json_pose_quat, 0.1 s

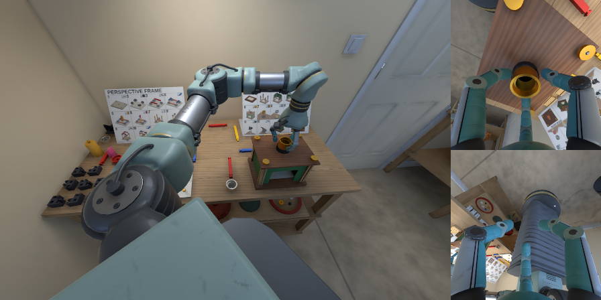R 336 -428 322, 0 29 -96, -100 0 0, 49, tips 0 -33 147, 28 16 147, -28 16 146. L 549 252 204, 0 1 -100, -43 91 0, 56, tips 0 37 147, 31 -17 147, -31 -17 147. Base. Head 50 45. Camera 77 61 606, 45 54 -71, 77 -64 0
{"right": {"position": [0.336, -0.428, 0.322], "rotation": [0.104, -0.699, 0.700, 0.104], "gripper": 0.049, "thumb": [0.000, -0.033, 0.147], "index": [0.028, 0.016, 0.147], "middle": [-0.028, 0.016, 0.146]}, "left": {"position": [0.549, 0.252, 0.204], "rotation": [0.002, -0.218, 0.976, 0.003], "gripper": 0.056, "thumb": [0.000, 0.037, 0.147], "index": [0.031, -0.017, 0.147], "middle": [-0.031, -0.017, 0.147]}, "base": [0.000, 0.000, 0.000], "head": [0.872, 0.784]}

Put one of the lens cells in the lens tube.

{"right": {"thumb": [0.000, -0.032, 0.147]}, "left": {"position": [0.550, 0.251, 0.204], "gripper": 0.062, "thumb": [0.000, 0.039, 0.147], "index": [0.034, -0.019, 0.147], "middle": [-0.035, -0.019, 0.147]}}
